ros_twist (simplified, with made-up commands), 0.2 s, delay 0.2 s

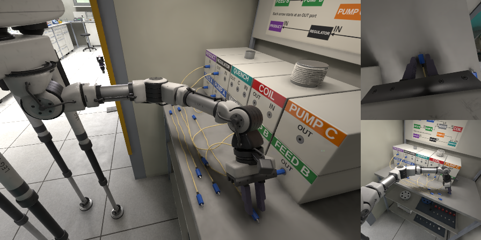R 908 -88 35, 26 -46 -85, -87 -49 0, 24. Base. Camera 787 -355 454, -22 80 -56, 97 26 0

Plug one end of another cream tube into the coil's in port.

twist: {linear: {x: -0.001, y: 0.003, z: -0.036}, angular: {x: 0.00, y: 0.01, z: 0.05}}
gripper: {position: 0.021}
cmd_vel: {linear: {x: 0.000, y: 0.000}, angular: {z: 0.00}}
